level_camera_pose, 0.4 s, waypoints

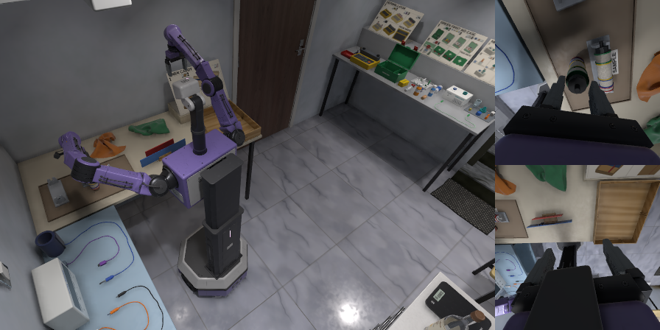R -350 847 1491, 0 100 0, 70 0 72, 94. L -807 1193 1025, 0 100 0, -16 0 99, 46. Base. Camera 1372, 4 73 68, 100 -6 0
R413712623500600500570500572094 L298798506500600500484500599046 B500500500

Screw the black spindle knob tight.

L298796506500600500405500530046
